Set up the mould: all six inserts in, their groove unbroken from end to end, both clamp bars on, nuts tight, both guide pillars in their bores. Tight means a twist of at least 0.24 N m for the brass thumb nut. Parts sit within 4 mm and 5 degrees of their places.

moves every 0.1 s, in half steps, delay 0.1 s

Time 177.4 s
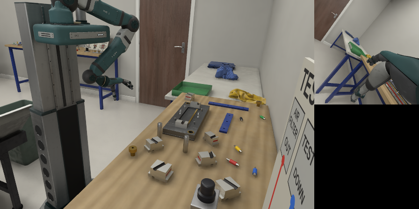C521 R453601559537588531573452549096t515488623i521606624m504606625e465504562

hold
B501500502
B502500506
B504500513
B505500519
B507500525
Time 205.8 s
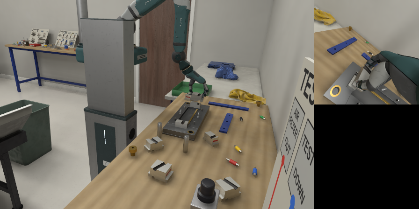C521 R560593539504599512592501462050t516516625i521580625m505581625e522453543

R482512480500506500500
hold
hold
hold
R501498496498498501500
R500500492496498501500
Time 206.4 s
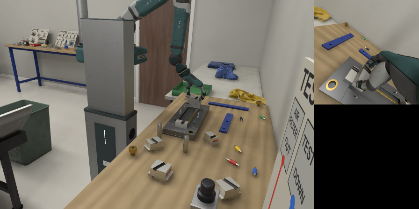C521 R557596536505599511591501459050t517516625i521580625m505581625e524455539

R500504492497498503500
R498508494t502535489
R497508497498498501500
R498508499
R499510498
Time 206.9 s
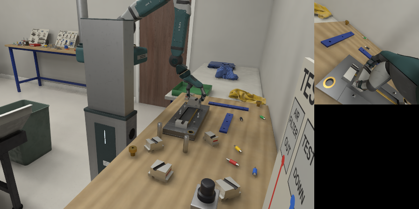C521 R556597534503600509592501460050t516516624i521580625m505581625e524457538

R499510498
R500510500
R500508500
R500508500
R500510500
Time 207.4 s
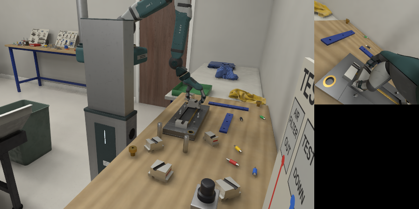C521 R556600534503600509592501460050t516516624i521580625m505581625e526460537

R500508500
R500504500
R500502500
R498502501
hold
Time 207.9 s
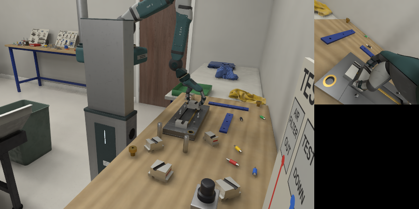C521 R556602534503600509592501460050t516516624i521580625m505581625e528462537

R500498500
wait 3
R500500500
R500502500t501535490
R500504500
R500504500
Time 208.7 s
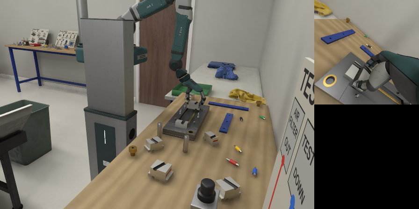C521 R556603534503600509592501460050t516516624i521580625m505581625e528462537

R500504500
R500504500
R500504500
R500504500
R500504500
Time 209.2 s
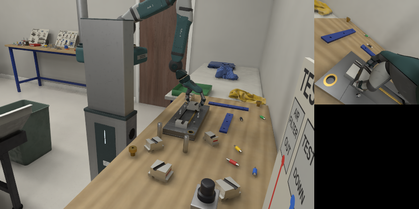C521 R556604534503600509592501460050t515516624i521580625m505581625e529464537

R500504500
R501504502
R501504502
R500502500
R500502500
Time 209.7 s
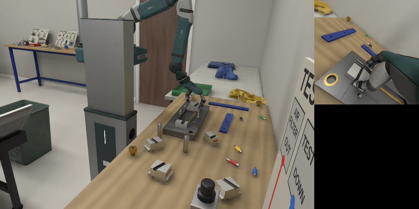C521 R557606534503600509592501461050t515516624i521580625m505581625e530465537

R502504499
R502506499501500502500
hold
hold
hold
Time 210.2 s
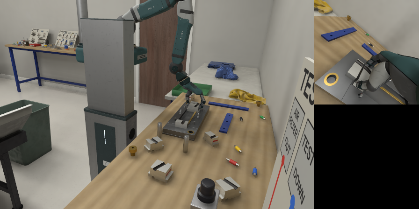C521 R557607534502600510592502461050t515516624i521580625m505581625e530466536

hold
R501502502
hold
R501502504
R503502505
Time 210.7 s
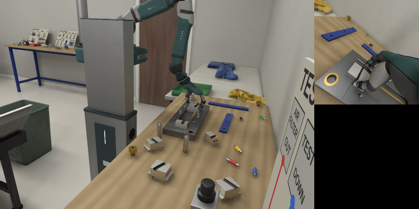C521 R557607534502600510592502461050t515516624i521580625m505581624e530466536

R503502505500500500500
R503502505
hold
R503502505500500500500
hold
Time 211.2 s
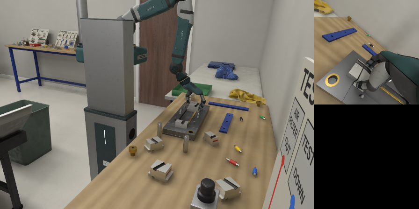C521 R557607535503599510592501461050t515516624i521580625m505581624e531467537

hold
R500500500
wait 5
R501502502t502527494i499482497m500490498
Rt501509499i500494500m500497500
Rt500499500i500501500m500501500
Rt500497500i500503500m500503500
Rt500496500i500505500m500505500
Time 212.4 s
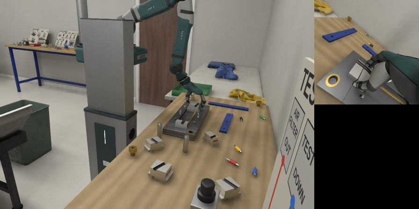C521 R557607535503599510592501461052t515514624i521581626m505582625e531467537

R500502500t500489499i500510499m500510500
Rt500491500i500507500m500507501
Rt500496500i500502500m500501501
R500498500i500498500
R500486500t500502500
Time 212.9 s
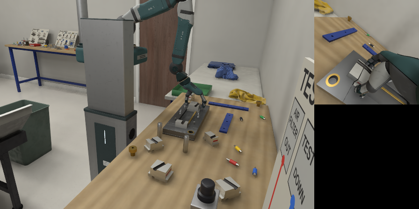C521 R557607535503599510592501461071t515504624i521590625m505590625e531467537

R500470500t500499500i500501500m499500500
R500454500t500499500i500501500
R499444502t500495500i500505500m500505500
R499440502
R500442500t500495500i500505500m500505500
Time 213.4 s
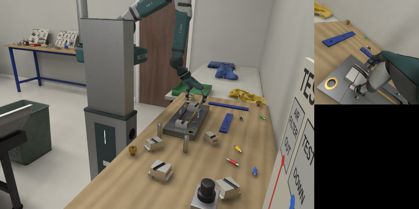C521 R557598536503599510592501461071t515504624i521590625m504590626e525458539

R499452498i500503500m500503500
R500464500t500497500i500503500m500503500
R498480501
R500490500
hold
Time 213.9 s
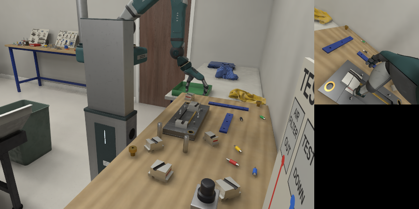C521 R557587535503599510592501461083t515498624i521596625m504596626e516447541

hold
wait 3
B499500500
B494500500
R500500500 B487500500
B481500500
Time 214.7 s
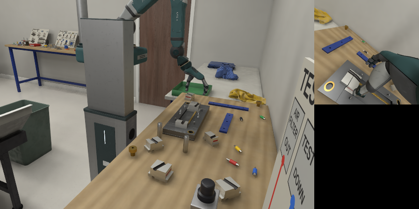C521 R557586535503599510592501461084t515497624i521596625m504596626e516446540

B475500500
B469500500
B463500500
B457500501
B452500501
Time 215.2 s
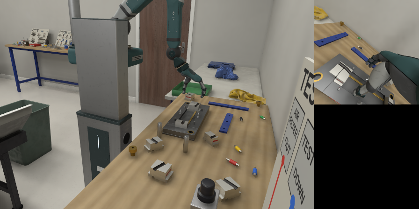C521 R550586521503599510592501461084t515497624i521596625m504596626e509446527

B447500501
B443500500
B439500500
B436500500
B433500501
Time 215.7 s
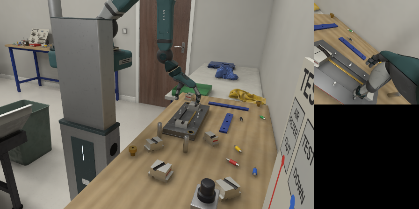C521 R538586494503599510592501461084t515497624i521596625m504596626e497446500

B431500501
B429500501
B428500501
B427500501
B428500500
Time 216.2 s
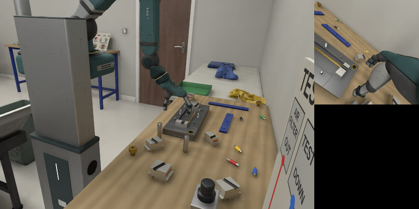C521 R522586460503599510592501461084t515497624i521596625m504596626e481446465

B429500500
B430500501
B432500501
B434500500
B437500500
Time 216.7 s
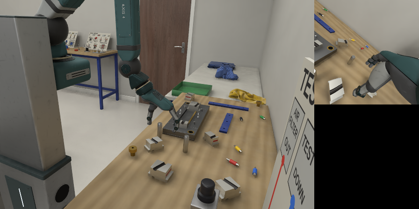C521 R506586425503599510592501461084t515497624i521596625m504596626e465447430

B441500501
B446500501
B450500500
B455500500
B460500500
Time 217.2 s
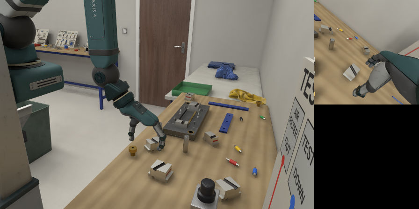C521 R493586396503599510592501462084t515497624i521596625m504596626e452447401

B466500501
B471500501
B478500500
B484500500
B491500500
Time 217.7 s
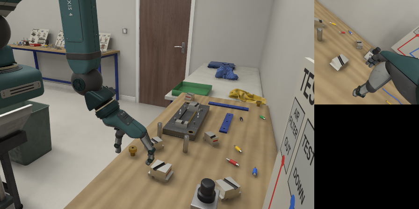C521 R486586380503599510592501462084t515497624i521596625m504596626e445447385

hold
hold
R508502514498494501500
R515504527496486501500
R524508543494480502500
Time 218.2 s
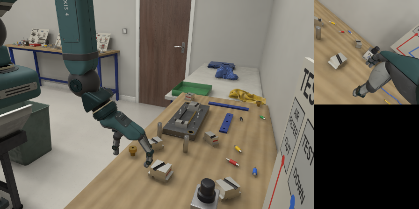C521 R485586379502599510593501463084t515497624i521596625m504596626e444447384

R529512556494474500500
R532512566492472500500
R529512569494470500500
R525512572494470500500
R523512572494470500500
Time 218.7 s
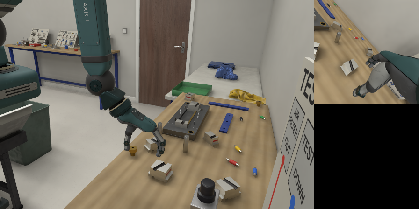C521 R493589393500600503599500487084t515497624i521596625m504596626e449450393

R522512575494472500500
R519510578494472500500
R515508581493470498500
R511508580493470498500
R508510578493472498500
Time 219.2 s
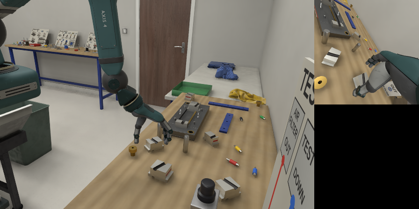C521 R498592413501600496599500515084t515497624i521596625m504596626e452453405

R509510580493472498500
R505512581493472498500
R501512581493472498500
R499508566495478497500
R497506550498484499500
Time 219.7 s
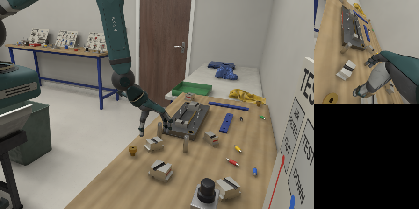C521 R501596433504599490591500541084t515497624i521596625m504596626e452457417

R496504532499490498500
R498502517499494498500
R498500509500498500500
hold
hold
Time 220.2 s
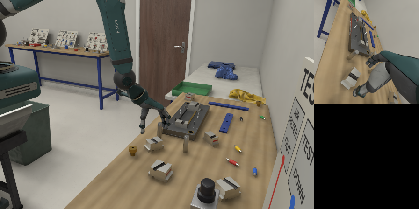C521 R500597441506599489587500549084t515497624i521596625m504596626e452459422

R500500500
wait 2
R501508502
R501516502
R501526502
R499532502
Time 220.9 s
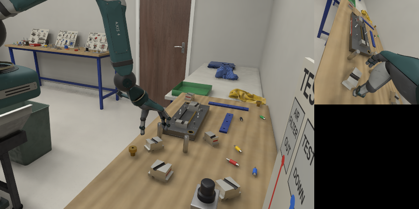C521 R500599441506599489587500549084t515497624i521596625m504596626e453460422

R499536502
R501536502t500501500i500499500
R500536500t500508501i500495501m500498500
R502534499t500504500i500496500m500496500
R502528499t500510501i500493501
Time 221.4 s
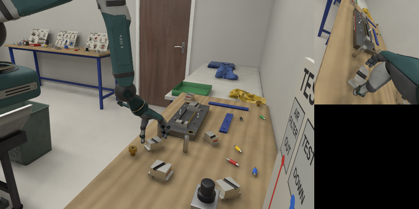C521 R500609442506599489587500549078t515501625i521593626m504595626e457469424

R500522500t500499500i500500499
R498512501
Rt500496499
Ri500501500
hold
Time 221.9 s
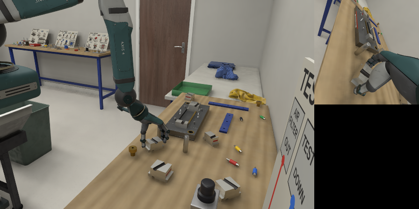C521 R500613442506599489587500549075t515502625i521592625m504592626e459473425

Rt500505500i500493501m500495500
Ri500494500
Rt500506500i500495500m500495500
Rt500505500i500496500m500495500
Rt500504500i500495500m500495500
Rt500505500i500495500m500495500
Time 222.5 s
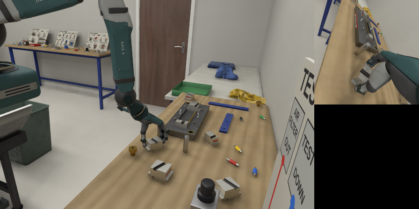C521 R500613442506599489587500549063t515508624i521586625m504586626e459473425

Rt500504500i500495500m500495500
Rt500504500i500501500m500495500
Rt500504500m500494500
Rt500507500i500495500m500498499
Rt501521497i499485498m500493498
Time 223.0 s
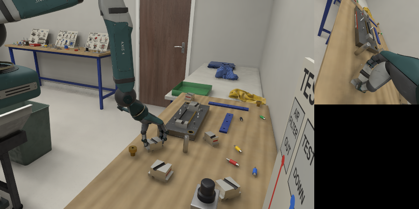C521 R500613442506599489587500549054t515512624i521583625m504580626e459473425

Rt503533492i499477496m500489497
Rt503536490i499477495m500487496
Rt503537489i500475494m500485496
hold
Rt503536490
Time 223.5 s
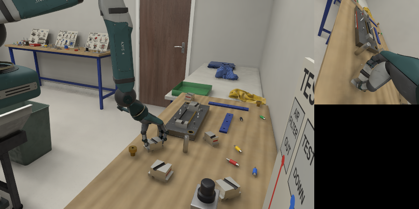C521 R500613442506599489587500549050t515515624i521579625m504580625e459473425

hold
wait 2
R500486500
R500470500500500500500
R500452500
R500440500
